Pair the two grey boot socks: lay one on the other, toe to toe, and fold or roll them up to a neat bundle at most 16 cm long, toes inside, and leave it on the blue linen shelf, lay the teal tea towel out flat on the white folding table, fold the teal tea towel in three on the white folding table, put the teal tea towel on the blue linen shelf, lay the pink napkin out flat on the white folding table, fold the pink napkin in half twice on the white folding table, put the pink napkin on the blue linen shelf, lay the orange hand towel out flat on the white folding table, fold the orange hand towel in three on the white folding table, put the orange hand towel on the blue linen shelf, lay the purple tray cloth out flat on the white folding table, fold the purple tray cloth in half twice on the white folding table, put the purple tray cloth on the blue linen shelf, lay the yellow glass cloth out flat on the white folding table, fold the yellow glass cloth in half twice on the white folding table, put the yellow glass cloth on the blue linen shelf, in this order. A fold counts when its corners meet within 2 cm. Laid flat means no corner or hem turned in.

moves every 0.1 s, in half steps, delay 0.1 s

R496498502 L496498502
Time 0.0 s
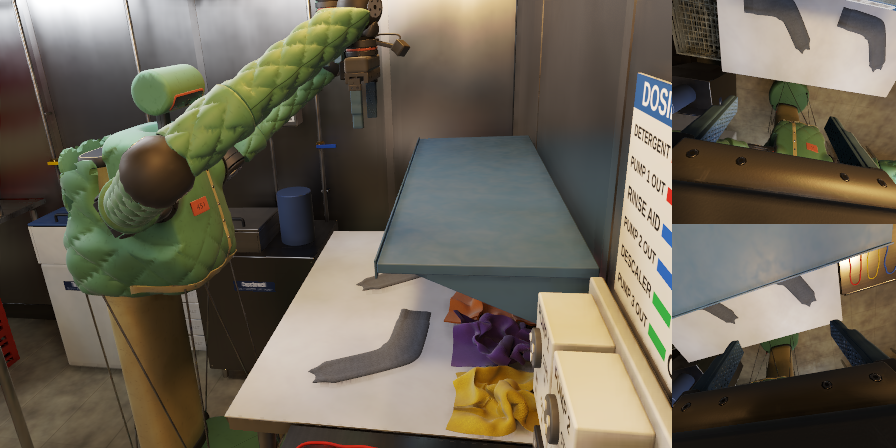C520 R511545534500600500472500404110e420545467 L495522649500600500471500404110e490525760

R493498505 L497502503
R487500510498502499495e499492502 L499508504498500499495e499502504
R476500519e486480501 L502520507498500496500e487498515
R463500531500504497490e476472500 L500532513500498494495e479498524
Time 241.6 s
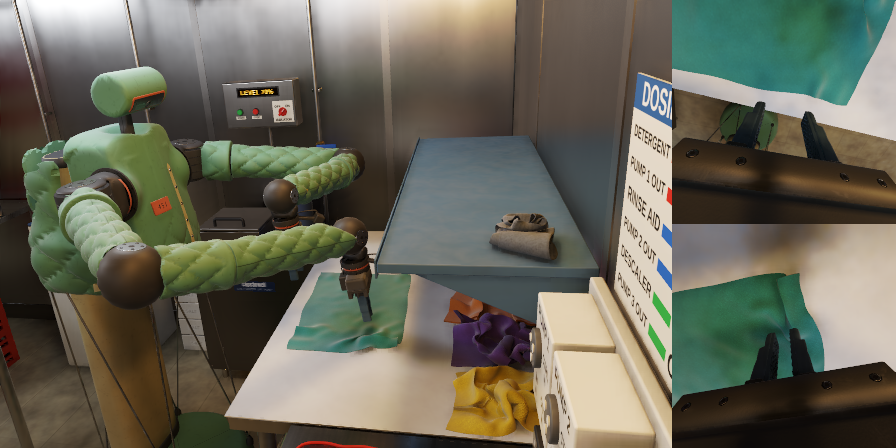C520 R506667546514599498485500401011e399591471 L462650581510600498482500402046e499606700

R492526509500500506500 L497498537
R495524506499500504500 L498498524
R496522505500500503500 L497496510
R496524505500500503500 L498496506
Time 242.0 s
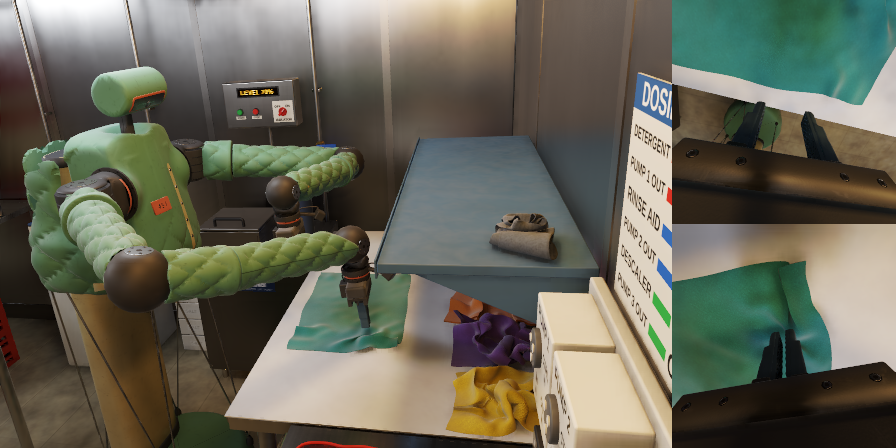C520 R505673548510599498485499401006e401594472 L462650589509600498481500402046e498606708

R499524504500500503500
R500520506500500503500
R499514504500500503500
R499508502
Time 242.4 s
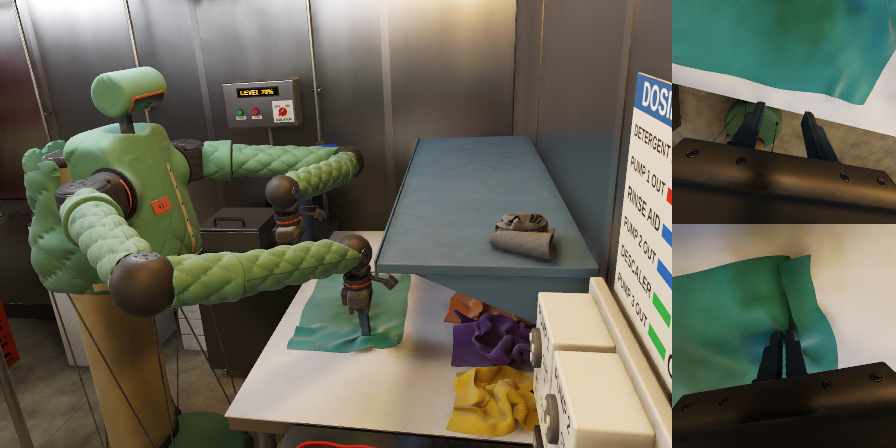C520 R505679549508600498485500401006e402597473 L462650589508600498482500402046e498606708

R499504502
hold
hold
hold
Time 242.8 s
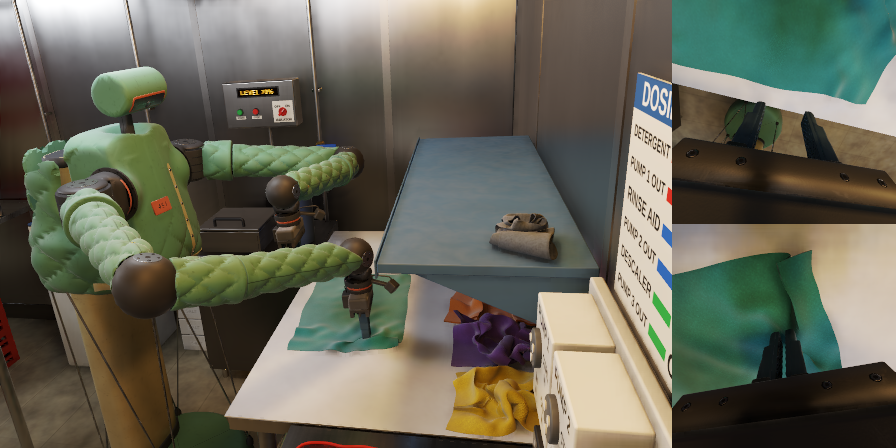C520 R505681549507600498485500401006e403598474 L462650589508600498482500402046e498606708

hold
R499498502
R499502502
R499504502
R500504503
R499504504
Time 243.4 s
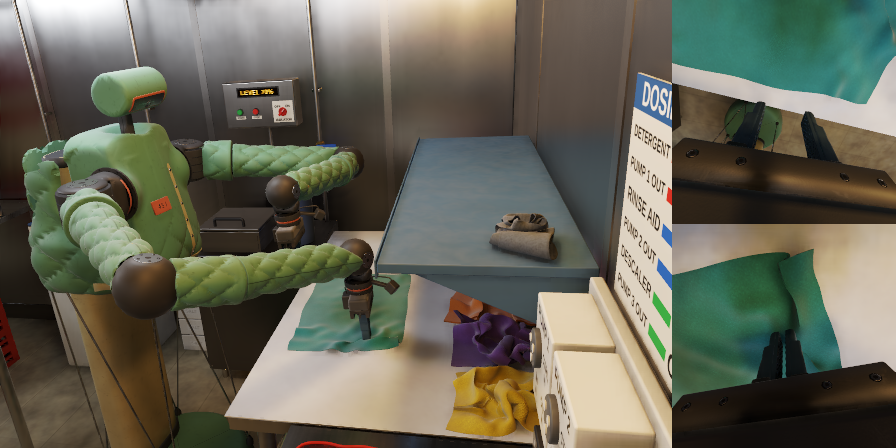C520 R505681549507600498485500401006e403598474 L462650589509600498482500402046e498606708

R497504503
hold
R499504502500500500508
hold
hold
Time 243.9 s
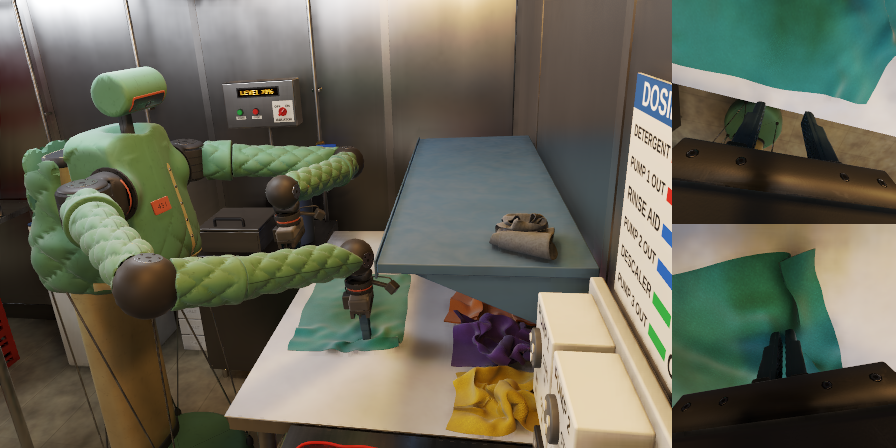C520 R505682549507600498485500401010e403598474 L462650589508600498482500402046e498606708

hold
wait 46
R496502502500500500507
hold
R499502502
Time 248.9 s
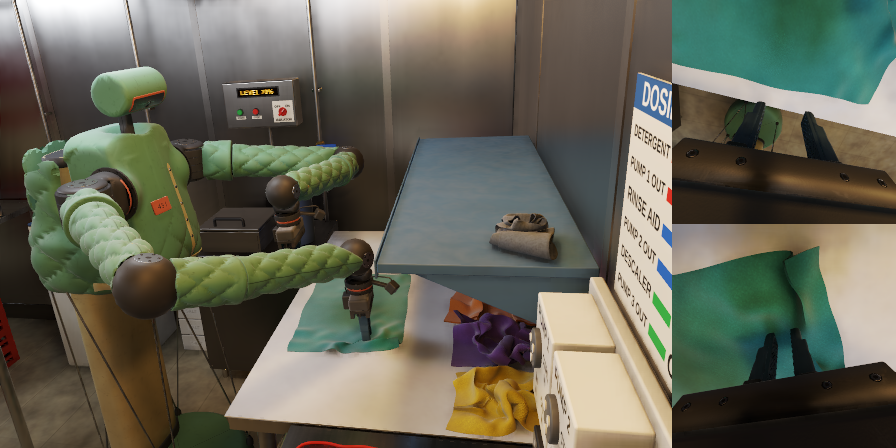C520 R505681549507600498485500401021e403598474 L462650589508600498482500402046e498606708

R499500502
R497496503500500500508
hold
R497500503500500500508
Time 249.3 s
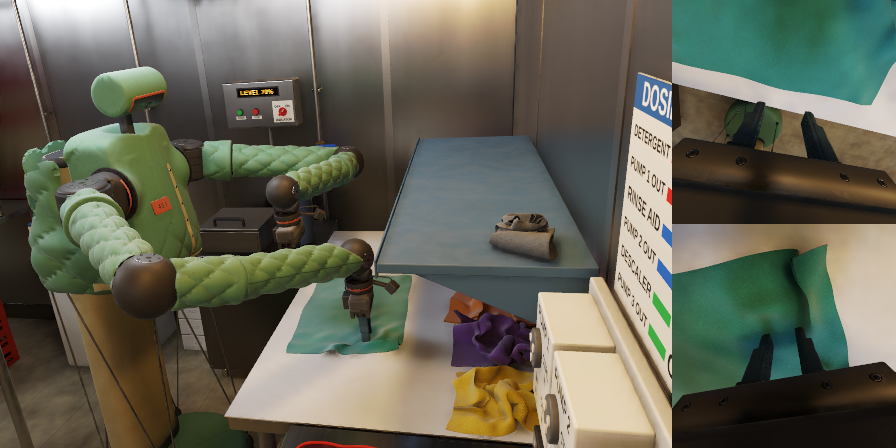C520 R505681549507600499485500401029e403598474 L462650589508600498481500402046e498606708

R499502502
R499502502500500500508
hold
R497504503500500500508
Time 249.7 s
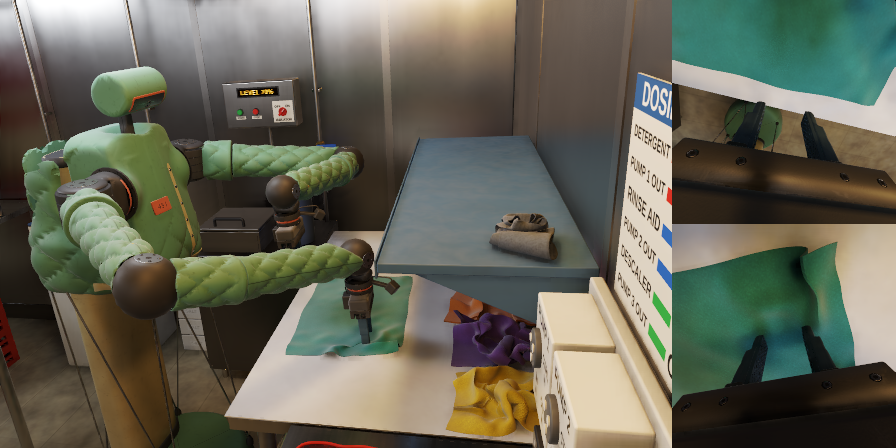C520 R505681549507600498485500401045e403598474 L462649589509600498482500402046e498606708

hold
hold
hold
hold
hold
hold
R499504502
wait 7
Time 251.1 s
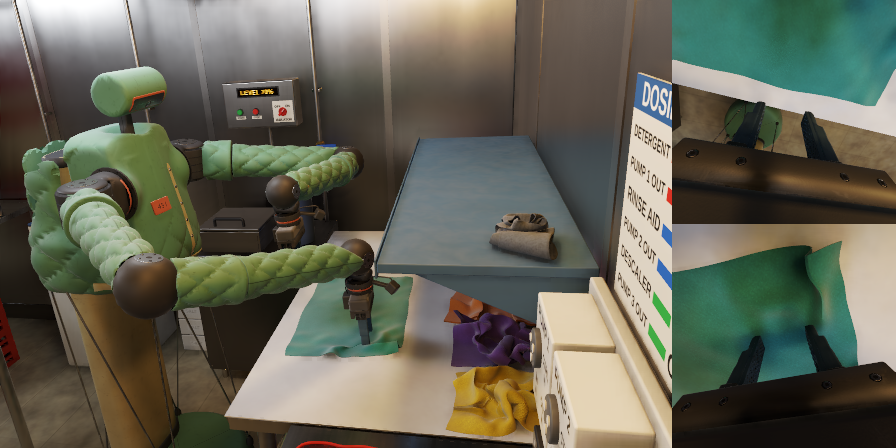C520 R505682549507600498485499401053e403598474 L462650589508600498482500402046e498606708

R497502503
hold
R499504502
hold
hold
hold
hold
hold
hold
R497502503
hold
R497504503
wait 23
R497502503500500500507
hold
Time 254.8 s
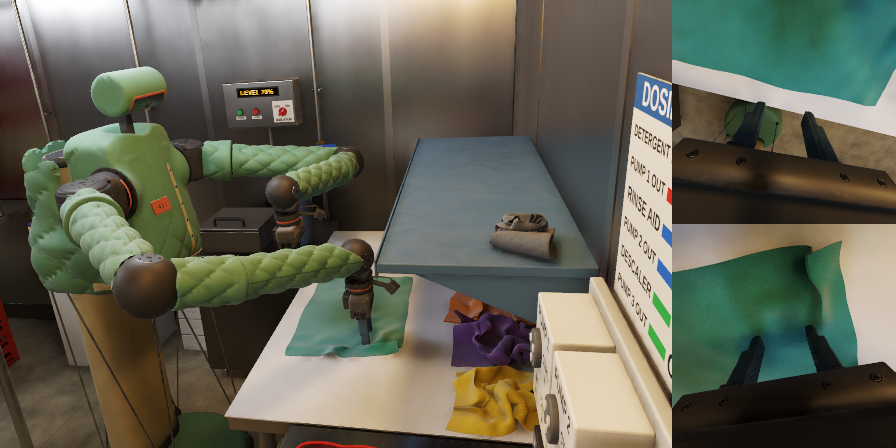C520 R505682549507600498485499401053e403598474 L462650589508600498482500402046e498606708

hold
hold
R499504502
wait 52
R496490502
R495482503501500498500
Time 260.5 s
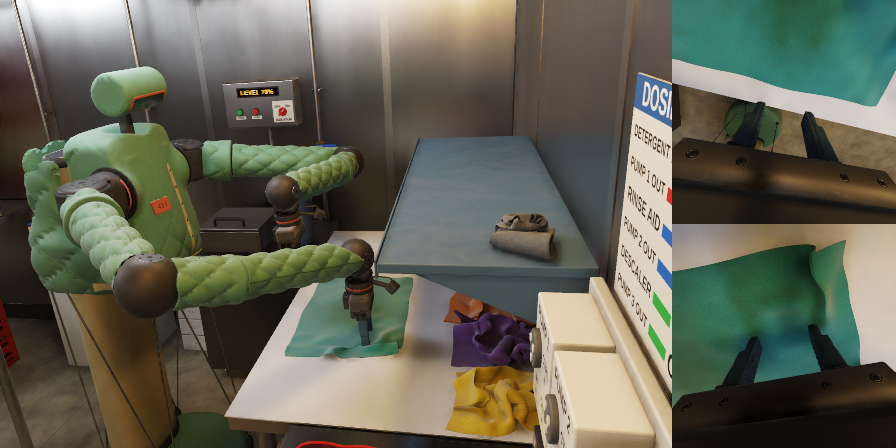C520 R505682549507600497485498401059e403598474 L462650589508600498482500402046e498606708

R495470503501500496500
R496460502501500493503
R498456499500500494503
R500462494500500494495
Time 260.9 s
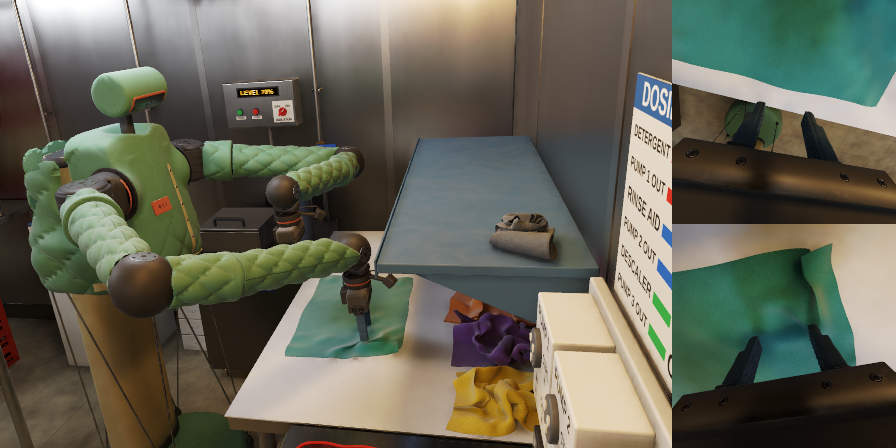C520 R504676548509600498485500401060e401596472 L462650589508600498481500402046e498606708

R501462480500500494500
R503462466500500494487
R504462461501500493500
R506466463
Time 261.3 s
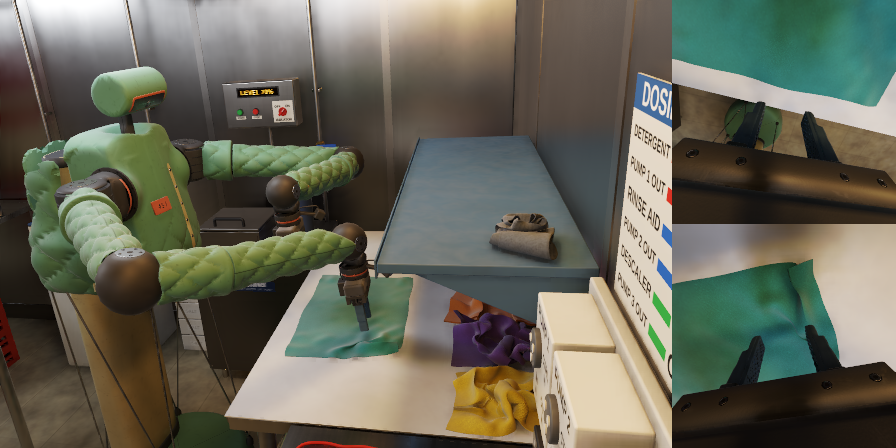C520 R505669544513599498485500401050e397593470 L462650589508600498482500402046e498606708

R503476471500500497500
R501484483500498497500
R500492494
R498496499498500499503
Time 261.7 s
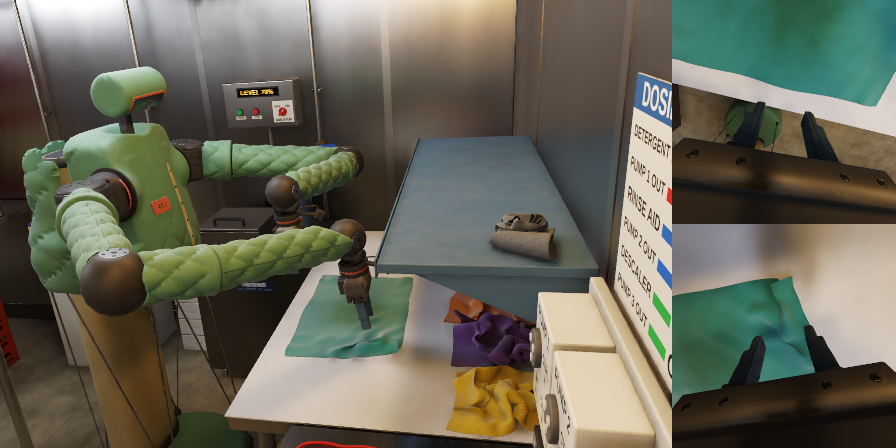C520 R506664537516599499485501401050e392592467 L462650589509600498482500402046e498606708

hold
R499496502500500500497
hold
hold
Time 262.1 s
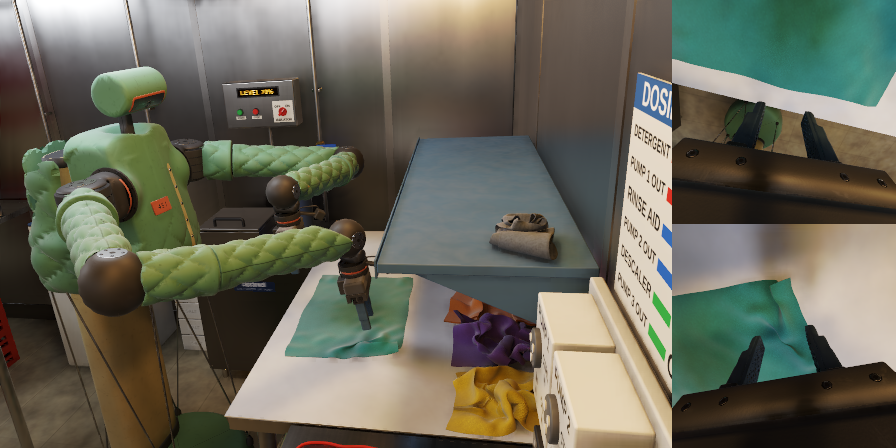C520 R506664537517599498485501401048e392592467 L462650589508600498482500402046e498606708

R497498503
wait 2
L503498505
R499498502500500500503 L512500510
R496500502 L527506518
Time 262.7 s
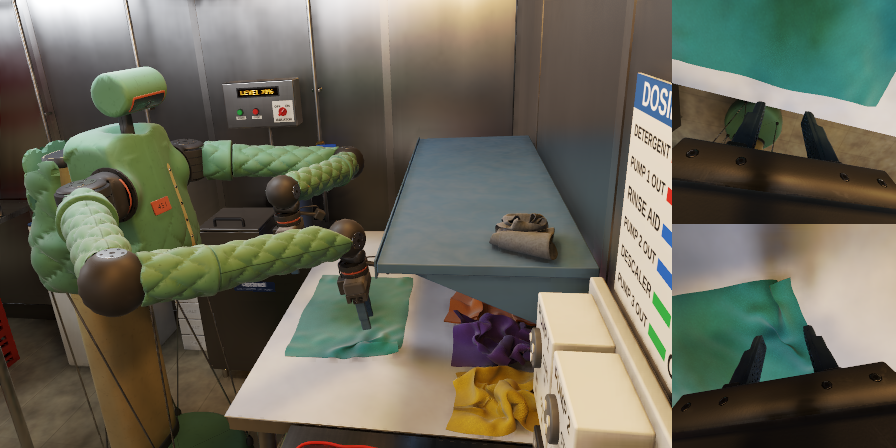C520 R506664537517599499485501401048e392592467 L462650589509600498482500402046e498606709

R496500502 L540508524
R494502500499500502495 L548510530
R494504498499498502493 L557510535500502497500
R493504496 L567512541
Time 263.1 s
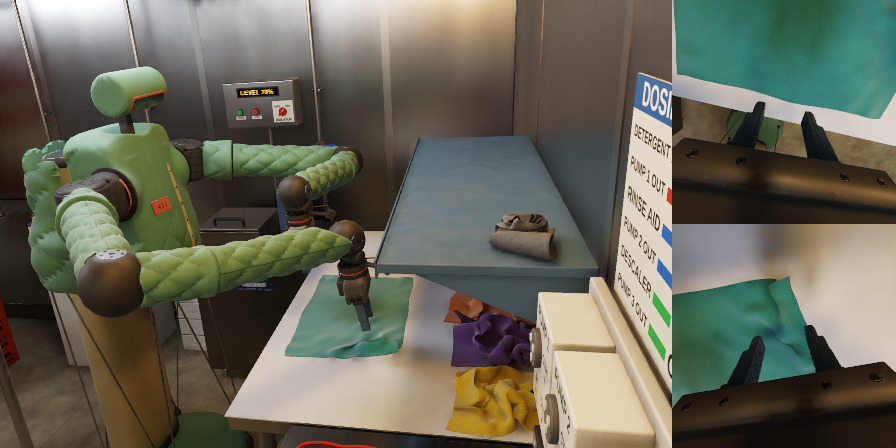C520 R505665536516599498486501401051e392592467 L470652594508600498482500402046e498607716

R491504495500498500494 L572514545
R490506497 L575518548500502500500
R491508498499500502500e509502505 L576518546e490504552
R491508498 L576518546500502497500
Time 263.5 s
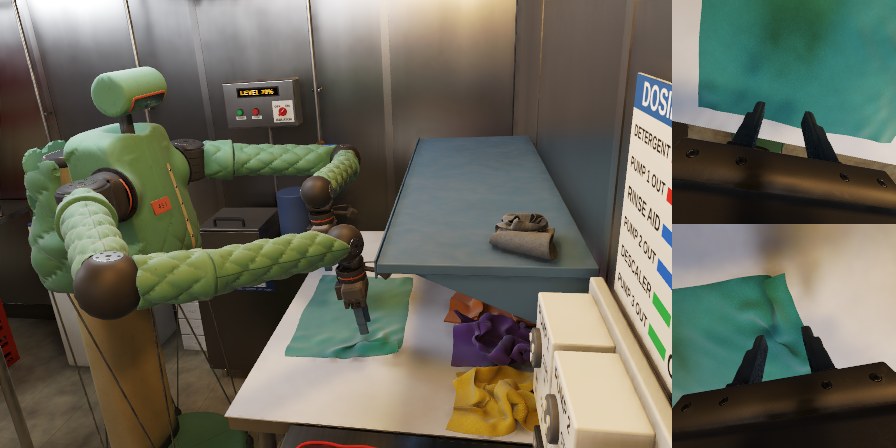C520 R504666535516599499487501401043e390593466 L486655603509600498480500402046e496609729

R491506498499498502497 L573520544
R490508497 L569524543
R491510498500498503500 L568526540
R492512501 L563528538498502499500
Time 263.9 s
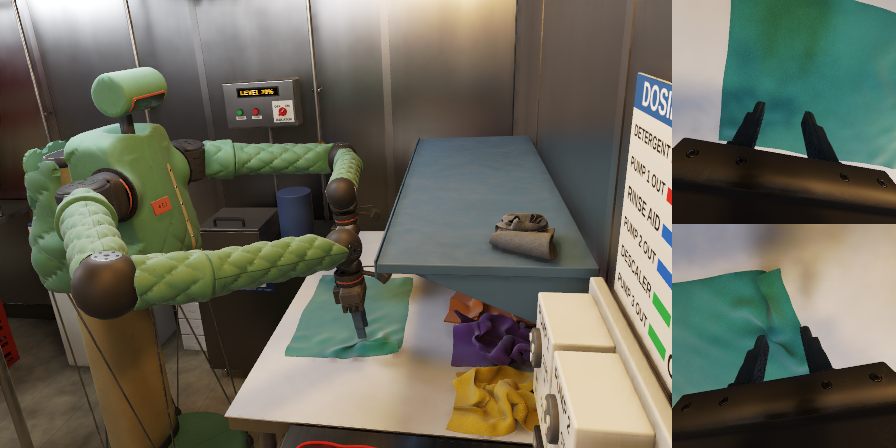C520 R502669534515599498488500401040e389593466 L502661612510599498479500402046e493609739

R493512502 L560530535e492510522
R494514500 L551530530
R494516500 L542532525
R492524501 L533542523
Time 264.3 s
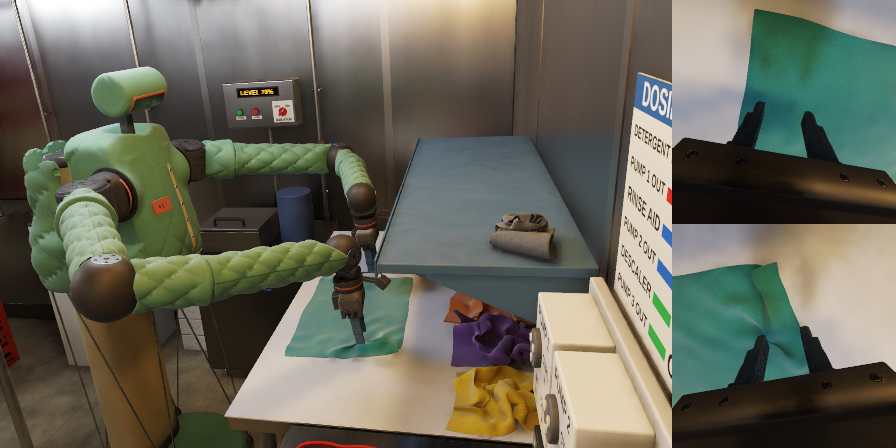C520 R501672533514599498488500401040e389594465 L515667619510599497478500402046e491611746

R493530502 L527550521
R495528503 L521546515
R496520505 L515534510
R496510505 L506516505
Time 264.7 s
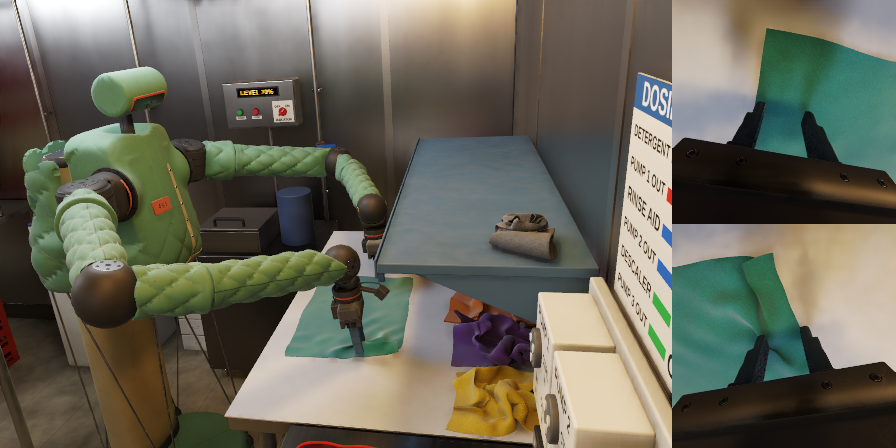C520 R500679533514599498488500401040e388597465 L522678623510599497478500402046e489616748

L500504503
hold
hold
hold
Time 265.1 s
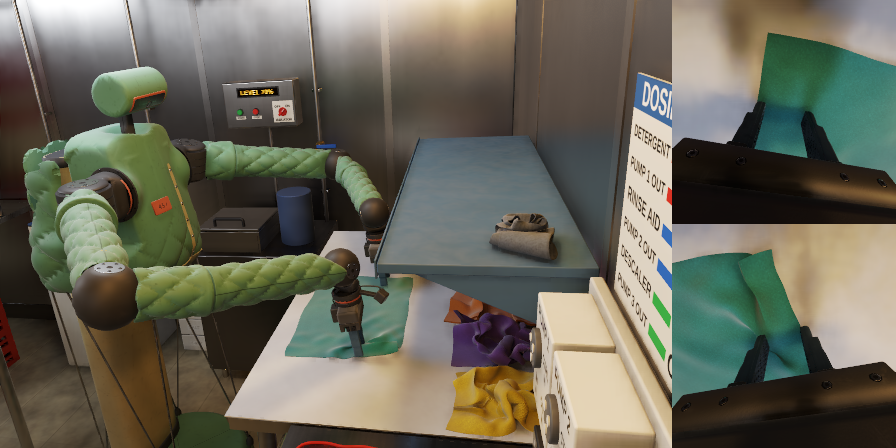C520 R500680534514599498488500401040e388598465 L523680624510599497478500402046e489617748

hold
R499500502 L499500502
R499502502 L499502502
R499502502 L499504502
R499502502 L499502502
